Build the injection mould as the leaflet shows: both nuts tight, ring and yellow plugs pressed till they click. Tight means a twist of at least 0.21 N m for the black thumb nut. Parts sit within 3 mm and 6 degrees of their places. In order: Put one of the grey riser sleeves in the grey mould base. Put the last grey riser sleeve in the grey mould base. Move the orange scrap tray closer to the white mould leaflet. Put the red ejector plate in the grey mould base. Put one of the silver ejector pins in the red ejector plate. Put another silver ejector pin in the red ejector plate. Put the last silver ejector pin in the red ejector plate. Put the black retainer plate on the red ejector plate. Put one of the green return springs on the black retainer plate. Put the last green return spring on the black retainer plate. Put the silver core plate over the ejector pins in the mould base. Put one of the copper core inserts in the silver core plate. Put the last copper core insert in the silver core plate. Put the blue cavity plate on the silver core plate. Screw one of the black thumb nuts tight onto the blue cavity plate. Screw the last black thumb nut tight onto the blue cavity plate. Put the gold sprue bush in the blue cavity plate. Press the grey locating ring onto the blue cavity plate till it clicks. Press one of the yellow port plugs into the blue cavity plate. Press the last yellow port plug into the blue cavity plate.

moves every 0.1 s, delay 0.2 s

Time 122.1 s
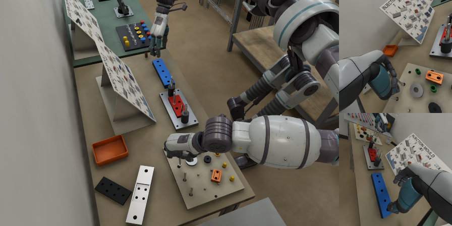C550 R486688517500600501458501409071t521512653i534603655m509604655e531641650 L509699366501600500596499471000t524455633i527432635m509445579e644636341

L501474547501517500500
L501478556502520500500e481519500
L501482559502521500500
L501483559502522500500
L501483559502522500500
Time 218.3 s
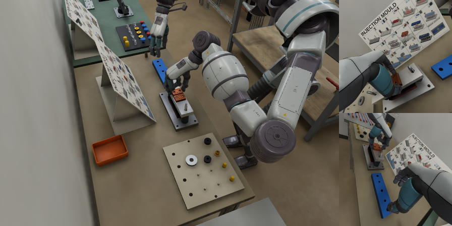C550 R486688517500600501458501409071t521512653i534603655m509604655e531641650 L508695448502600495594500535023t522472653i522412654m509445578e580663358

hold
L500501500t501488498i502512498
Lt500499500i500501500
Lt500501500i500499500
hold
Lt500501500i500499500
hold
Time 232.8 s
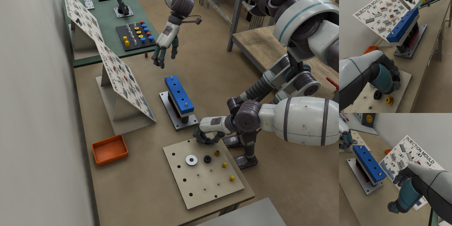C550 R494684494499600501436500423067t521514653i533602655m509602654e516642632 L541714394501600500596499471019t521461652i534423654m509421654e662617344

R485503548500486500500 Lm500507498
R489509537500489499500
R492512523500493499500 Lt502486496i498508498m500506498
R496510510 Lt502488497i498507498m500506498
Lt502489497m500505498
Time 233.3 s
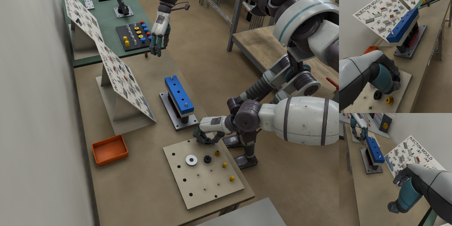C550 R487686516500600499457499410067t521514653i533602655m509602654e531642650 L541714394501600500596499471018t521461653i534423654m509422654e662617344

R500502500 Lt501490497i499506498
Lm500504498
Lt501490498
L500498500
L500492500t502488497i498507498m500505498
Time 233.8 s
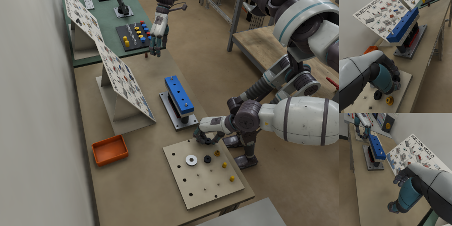C550 R487688517500600500458500409067t521514653i533602655m509602654e531642650 L541714394501600500596499471019t521462653i534423654m509422654e662617344

L500485500
L500481500
L500482500t501489497i499506499m500504499
L500489500
hold
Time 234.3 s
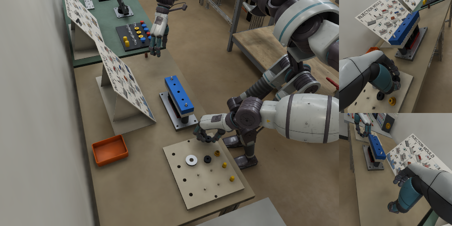C550 R487688517500600500458500409067t521514653i533602655m509602654e531642650 L541708394501600500596499471019t521462653i534423655m509422654e664615345

L500500500i499507498m500505498
hold
hold
L498492503500498500500
L493480508500496500500e501506498
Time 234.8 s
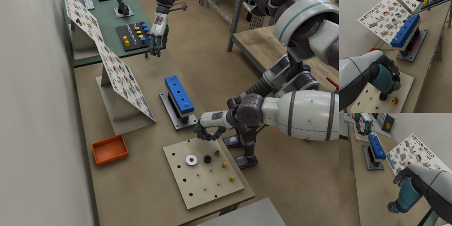C550 R487688517500600500458500409067t521514653i533602655m509602654e531642650 L541706394501600500596499471019t521462653i534423655m509421654e664614345

L485469518500493501500
L477463529500489501500
L471462537501486500500
L468461538501485500500
L469463537500486500500
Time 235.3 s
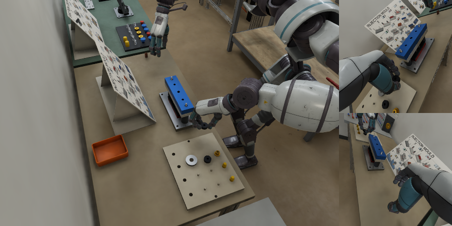C550 R487688518500600500458500409067t521514653i533602655m509602654e531642650 L533692404500600500599500485019t521462653i534423655m509421654e656623342

L472465535500486500500
L476475531500488501500
L480490525500490501500t502490498
L487503517499494500500
L494510508
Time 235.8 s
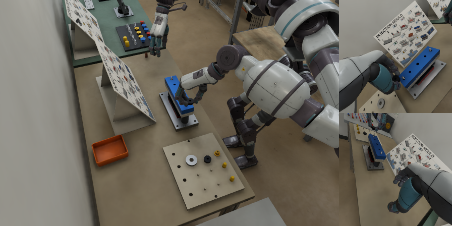C550 R486688518500600500458500409067t521514653i533602655m509602654e531642650 L519678420499600501600501508019t521462653i534423655m509421654e627643341

L499510502
L501506500t501491497i498506498m500504499
Lm500503499
Lt501492498i499505498
Lt502490498i499506498
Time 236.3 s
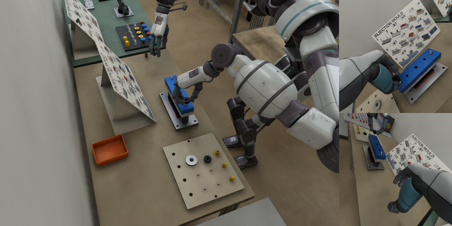C550 R487688517500600500458500409067t521514653i533602655m509602654e531642650 L518682422500600500600500510020t521462653i534423655m509422654e623646342

Lt502486496i499508497m500506498
Lt502484496
hold
Li498508498
Li498509498
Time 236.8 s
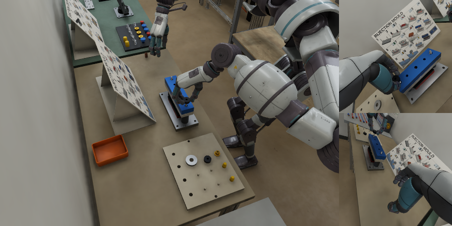C550 R487688517500600500458500409067t521514653i533602655m509602654e531642650 L518682422500600500600500510019t521461653i534423654m509422654e623646342

L500503500500500499500
L500506500t502487496i498509497
L500508501t502488497i498508498m500505498
L500508501t502490497i499507498
L500508500m500504498
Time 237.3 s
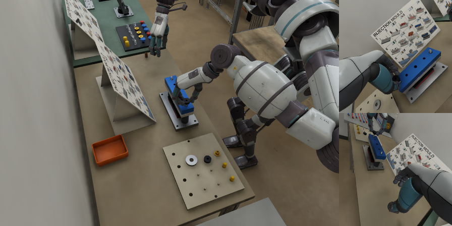C550 R487688517500600500458500409067t521514653i533602655m509602654e531642650 L518684422501600500600499510019t521462653i534423655m509422654e623647342

L500507500
Lm500504499
Lt501488497
Lt501486496i498508497m500505498
Lm500506498
hold
L500500500500511500500t502486496
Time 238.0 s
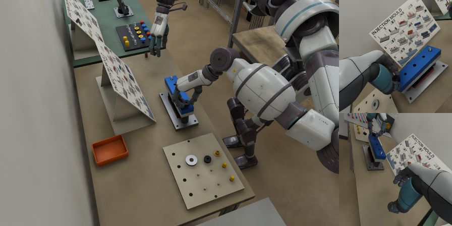C550 R487688517500600500458500409067t521514653i533602655m509602654e531642650 L518686422501600500600499510019t521462653i534423654m509422654e623647342

L500501500500528500500t502484496i498509498m500507498
L500501499500540500500t502491498i499505499m500504499
L500501499500543500500t500499500i500501500m500501500
L499501499500542500500t500501500i500499500m500499500
L499500500501533500500
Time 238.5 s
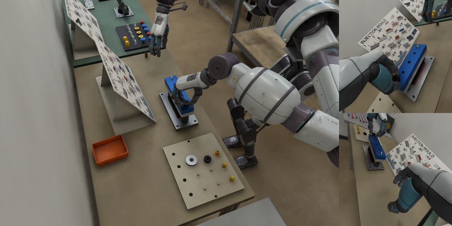C550 R487688517500600500458500409067t521514653i533602655m509602654e531642650 L518686422501600499593499464020t522462653i534422655m509422654e629643341

L498499501502518500500t500501500i500499500m500499500
L497498502i500499500m500498500e495499500
L496498504t499503499i500495499m500495499
L491499502t499503499m500496500
L483500498500498500500i500497500
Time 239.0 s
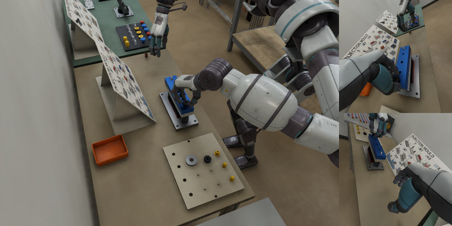C550 R487688517500600500458500409067t521514653i533602655m509602654e531642650 L517686423500600500579500438027t522468654i534420655m509419654e627644341

L478500497500497500500
L478500502500497500500t498494499
L482500511500497500500t500490498
L488500519500496500500t502489499
L497500522500496500500t504490499
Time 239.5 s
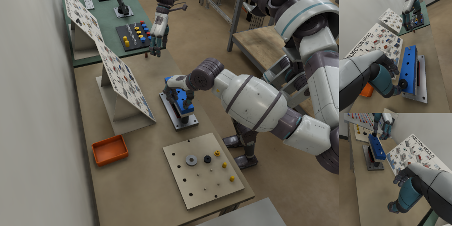C550 R487688517500600500458500409067t521514653i533602655m509602654e531642650 L508686423501600501581500441036t517473653i534417655m509416654e619648342

L507500520500496500500
L516500513499497500500t504498500
L521500504500497500500t501503501i500499500
L520500495500497500500t500504501
L515501488500496500500t499507502
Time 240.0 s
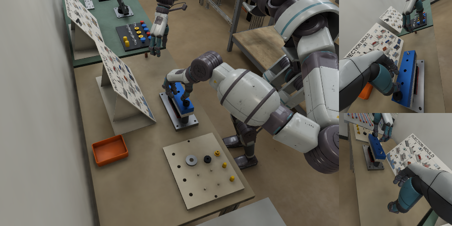C550 R487688518500600500458500409067t521514653i533602655m509602654e531642650 L511685431501600500584499446024t522462652i534417655m509416654e617650343

L506501482500496500500t497509502
L497501478500497500500t495510502
L489501478500497500500t493509501
L483502480500497500500t488506500
L479503490500497500500t487498499
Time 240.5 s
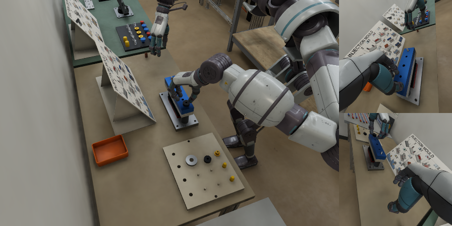C550 R487688518500600500458500409067t521514653i533602655m509602654e531642650 L515685424501600500587500451038t529474655i534416655m509416654e625646341

L478502502500497500500t491493498
L483500513500497500500t497492499
L491499520500497500500t500493499e479508504
L501499521500497500500t503494499
L511500517500497501500t506496500
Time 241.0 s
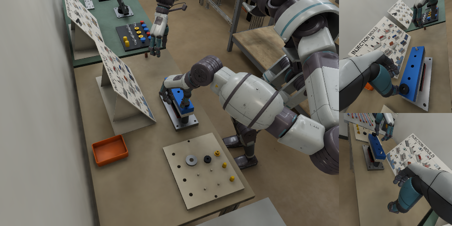C550 R486688518500600500458500409067t521514653i533602655m509602654e531642650 L506686425501600501590499456033t513470653i534416655m509416654e616650343

L518501511500496501500t508499501
L522501502500496500500t508503501
L519501493500496500500t506507502
L513501484500497500500t503510502
L504501479500497500500t499510502
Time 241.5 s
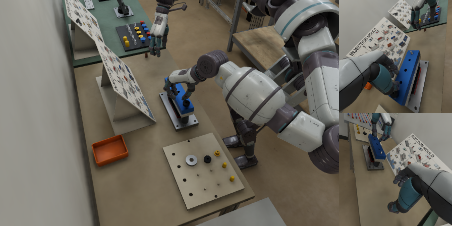C550 R486688518500600500458500409067t521514653i533602655m509602654e531642650 L513686429500600500592500462024t524461652i534416655m509416654e620648342

L496501477500497499500t495510502
L488501479500497499500t491508501
L482502484500497500500
L479502494500497500500t489495499
L479501506500497500500t493490499
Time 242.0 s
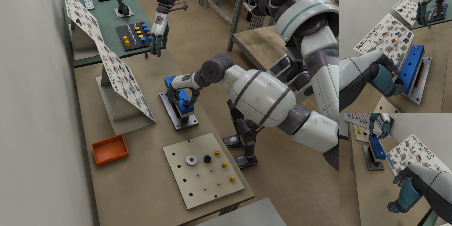C550 R487688517500600500458500409067t521514653i533602655m509602654e531642650 L512686421501600501594499467042t524479654i534416655m509416654e625646341

L484500516499497500500t497489498
L493500521499496501500t501489499
L504500521500496501500t505491499
L515501516500497500500t507495500
L520501508500497500500t507499500
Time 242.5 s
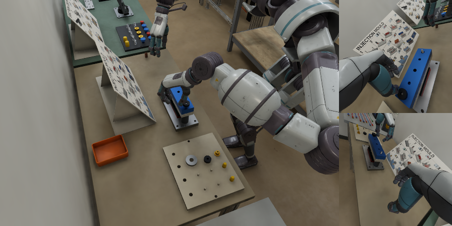C550 R486688518500600500458500409067t521514653i533602655m509602654e531642650 L506686427501600500596500472028t514465652i534416655m509416654e615651343

L521501498500496500500t506503501
L517501490500496500500t504508502
L511501482500497500500t501512503
L505501482500498500500t496512502
L501501486t492513502
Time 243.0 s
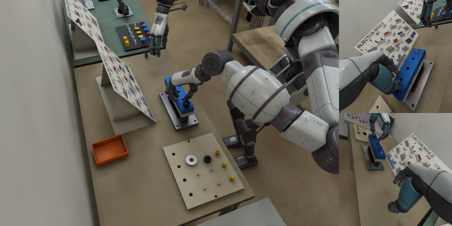C550 R487688518500600500458500409067t521514653i533602655m509602654e531642650 L514686426500600500597500477023t529460652i534416655m509416654e622648342

Lt489510501
Lt488505500
Lt491500500
L499501500500500500500t493496500
L499500500t495494499
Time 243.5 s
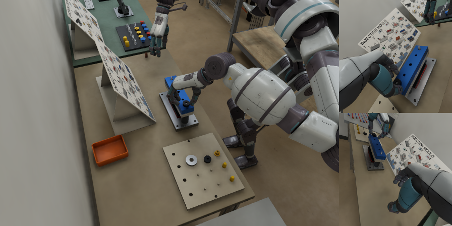C550 R487688517500600500458500409067t521514653i533602655m509602654e531642650 L514686423500600500598500479040t520476654i534416655m509416654e625646341

Lt497492499
Lt499491499
Lt500490499
Lt502489498
Lt502489498
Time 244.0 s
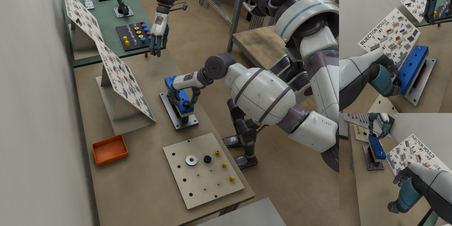C550 R487688517500600500458500409067t521514653i533602655m509602654e531642650 L515686423501600500598500479038t517474654i534416655m509416654e625646341

L497500499500500500500t503488498
L494500493500499500500t503487498
L489500488500498500500t503486498e499497500
L483500489500497500500t503485497
L480500495500497500500t503485497
L480501505500497500500t505487497
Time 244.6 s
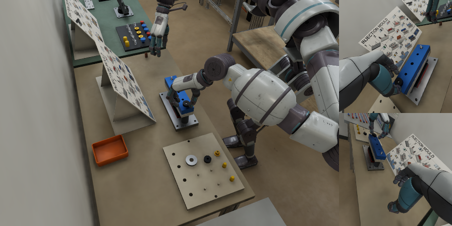C550 R487688517500600500458500409067t521514653i533602655m509602654e531642650 L513686420501600500598499481035t519472654i534416655m509416654e625645341

L483500513500496500500t506491498
L490500519500496500500t504498500
L499500519500496501500t500507502
L509500516500497501500t498510503
L517500511500497500500t498509502m500499500
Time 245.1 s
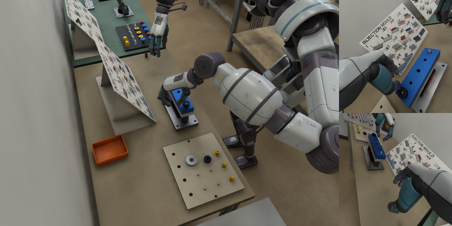C550 R486688518500600500458500409067t521514653i533602655m509602654e531642650 L505686424501600501599499487021t523458651i534416655m509416654e614652344

L519500503499497500500
L519500496499497500500t499508501
L514500487500497500500t497509501
L508501480500497499500t495510501
L501501477500497499500t493508501
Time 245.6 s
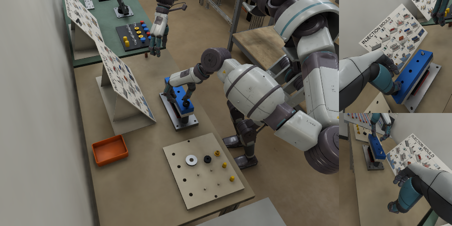C550 R486688518500600500458500409067t521514653i533602655m509602654e531642650 L513686427500600500600500492027t525464652i534416655m509415654e619649342

L494502477500497500500t490504500
L486501482500497500500t491498500
L482501490500497500500t495494499
L480500501500497500500t498493499e479507504
L482500510500497500500t501494499e475510505
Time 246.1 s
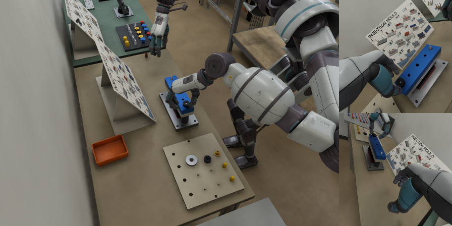C550 R487688517500600500458500409067t521514653i533602655m509602654e531642650 L511686418501600500600499498039t517475654i534416655m509415654e622648342

L488499516500497500500t504493500
L496500519500496500500t505496500
L507501519500496500500t508498501
L515500516499497500500t508502501
L520500508499498500500t507505501
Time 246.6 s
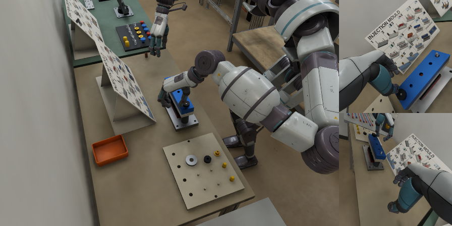C550 R486688517500600500458500409067t521514653i533602655m509602654e531642650 L505687423501600501600499504028t516464652i534416655m509415654e612653344

L520501499500498500500t504508501
L516501489t500508501
L511501483t497508501
L504500478t494507501
L497501476t491503501
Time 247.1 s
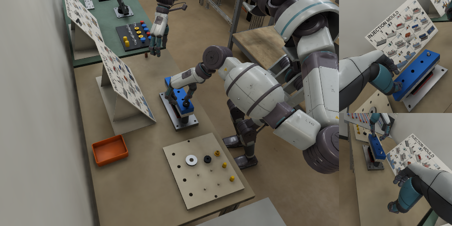C550 R487688518500600500458500409067t521514653i533602655m509602654e531642650 L513687425501600501600499507031t529467653i534416655m509415654e618650343

L488501480t490498500
L481501487t492493499
L476501499t495490498
L475501510t499491498
L483500519t501493499
